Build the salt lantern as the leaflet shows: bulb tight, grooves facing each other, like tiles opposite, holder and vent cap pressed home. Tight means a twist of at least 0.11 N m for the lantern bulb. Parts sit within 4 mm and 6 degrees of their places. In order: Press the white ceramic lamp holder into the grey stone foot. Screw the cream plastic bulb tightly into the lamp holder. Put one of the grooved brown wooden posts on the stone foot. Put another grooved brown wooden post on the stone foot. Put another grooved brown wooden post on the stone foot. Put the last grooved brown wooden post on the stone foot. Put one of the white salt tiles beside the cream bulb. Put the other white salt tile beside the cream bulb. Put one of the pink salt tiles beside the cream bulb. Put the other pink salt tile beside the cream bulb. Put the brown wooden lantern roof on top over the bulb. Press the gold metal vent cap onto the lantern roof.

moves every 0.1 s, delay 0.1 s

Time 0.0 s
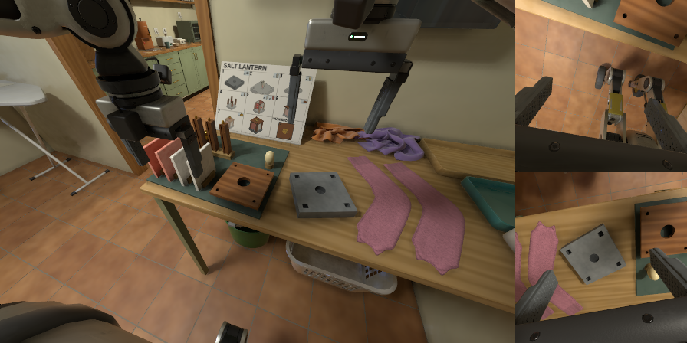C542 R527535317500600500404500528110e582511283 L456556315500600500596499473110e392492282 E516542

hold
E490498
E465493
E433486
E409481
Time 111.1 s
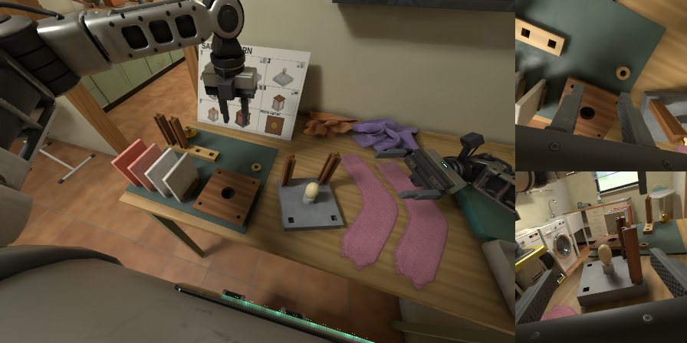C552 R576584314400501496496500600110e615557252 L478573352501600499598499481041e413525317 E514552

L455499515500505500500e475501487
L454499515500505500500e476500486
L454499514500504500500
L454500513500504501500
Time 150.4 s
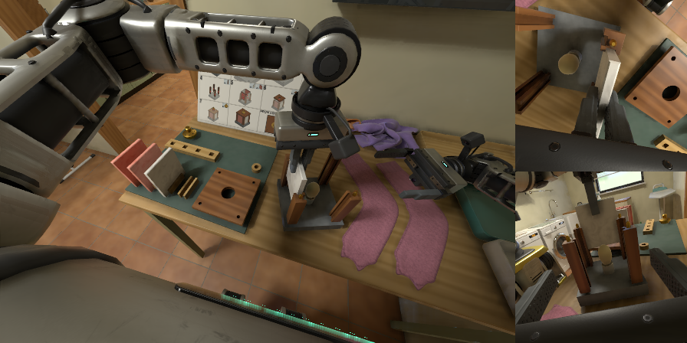C552 R576584314400501496496500600110e615557251 L519577311500600500400500495010e448520323 E514552

L501513500
L501514500
L501514500
L501512500e502502500
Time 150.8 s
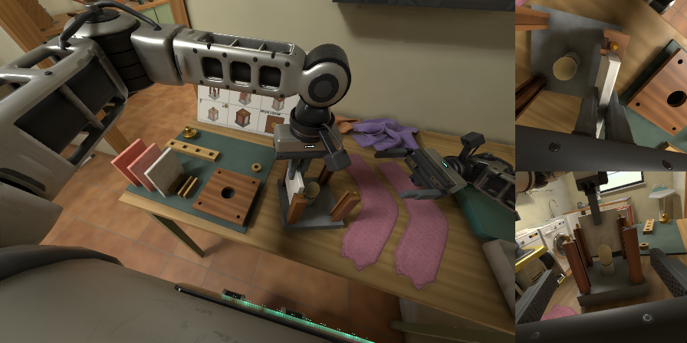C552 R576584314400501496496500600110e615557251 L519583311500600500400500495010e448524323 E514552

L501511500
L501508501
L501505501
L500504501
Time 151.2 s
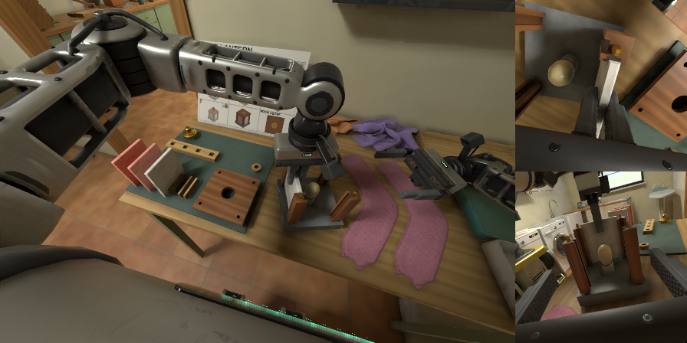C552 R576584314400501496496500600110e615557252 L520588311499600500400499495010e449526324 E514552

L500503500
L500502500
hold
hold
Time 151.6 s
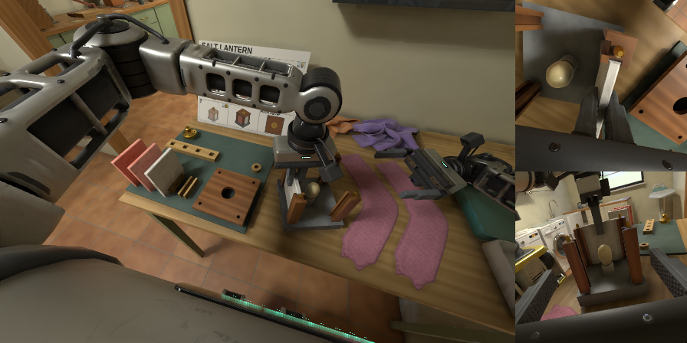C552 R576584314400501496496500600110e615557252 L519589311500600500400500495010e449527324 E514552

hold
L500500500
L500501500
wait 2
L500500500500500500522
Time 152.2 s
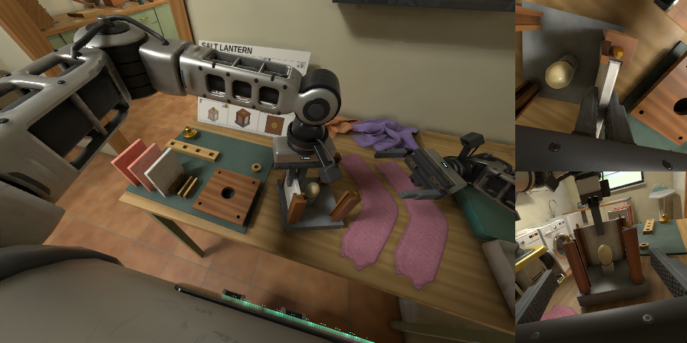C552 R576584314400501496496500600110e615557252 L519590311500600500400500495010e449527324 E514552

hold
hold
hold
hold
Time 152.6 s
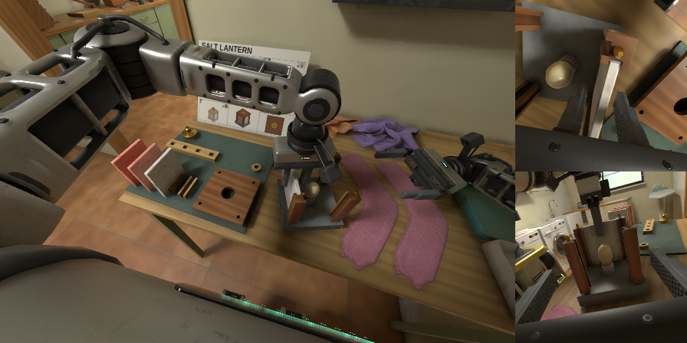C552 R576584314400501496496500600110e615557252 L519590311500600500400500495032e449527324 E514552

hold
hold
L501498500
L501494500
L501487500
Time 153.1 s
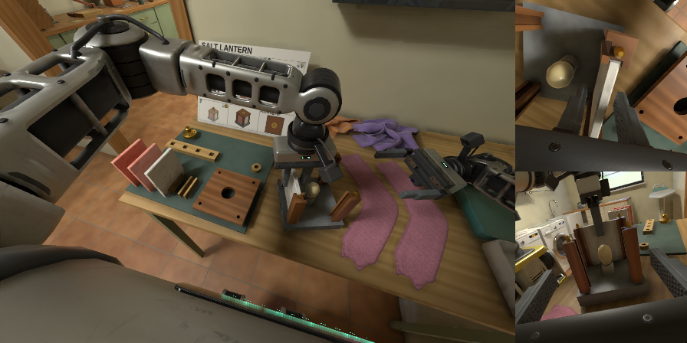C552 R576584314400501496496500600110e615557252 L520589311500600500400500495032e449527324 E514552

L500481499
L499477500
L498476500
L493478502
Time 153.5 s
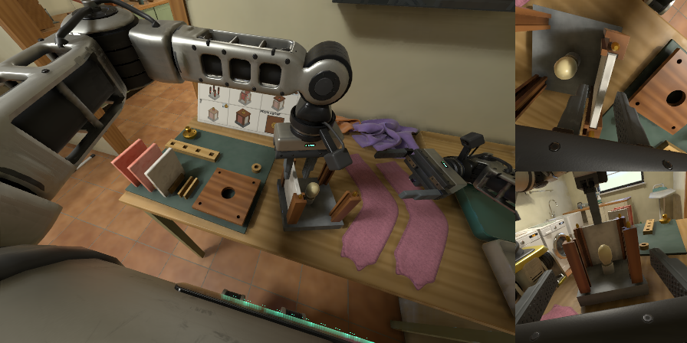C552 R576584314400501496496500600110e615557252 L519580311500600500400500495032e448523323 E514552

L485483503500502500500
L473492506500504500500
L462500508500505501500e461500498
L456502509500506500500e455499494
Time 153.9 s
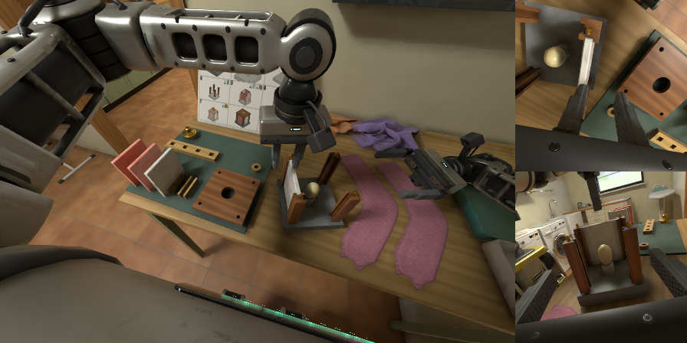C552 R576584314400501496496500600110e615557252 L510574313500600501400500499032e441520323 E514552

L454502509500506500500
L452502509500506501500
L450502511500507501500
L451503512500507500500
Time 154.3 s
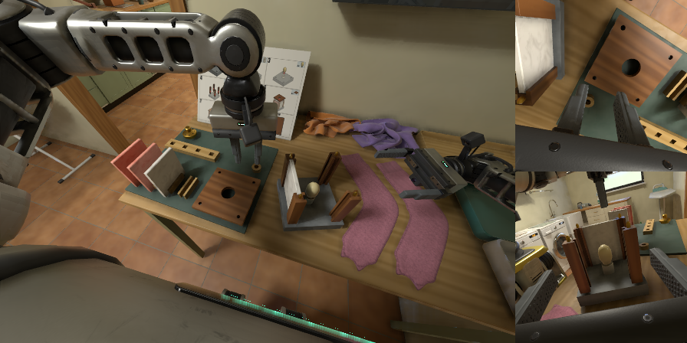C552 R576584314400501496496500600110e615557251 L489575318500600501400500509032e420521319 E514552

L452503512500506500500
L452503511500506501500
L452505509500506501500e463502471
L454506510500506501500e465504470
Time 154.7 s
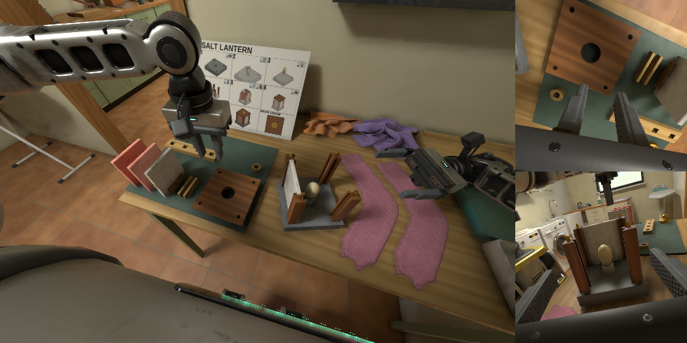C552 R576584314400501496496500600110e615557251 L468577323500600501402500519032e399525309 E514552

L454505512500506500500e470505469
L451505511500506500500
L449504510500506501500
L452505508500506501500
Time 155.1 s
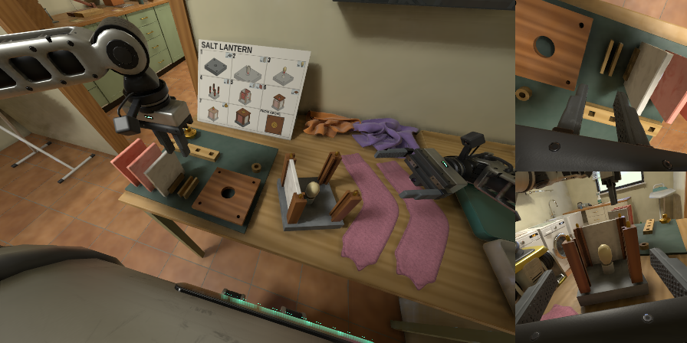C552 R576583314400501496496500600110e615557251 L443579328500600501404500529032e382527290 E514552

L460507507500506500500
L475512504
L490517501500501501500
L498520499
